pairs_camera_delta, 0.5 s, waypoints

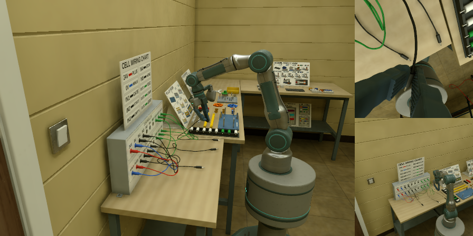R 173 7 1560, 32 91 25, 81 -40 42, 8. Base. Camera 716, 0 -94 -34

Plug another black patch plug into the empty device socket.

position x=-65 y=-21 z=-67 rotation rx=-2.5 ry=+33.3 rz=+21.6 grip=-1
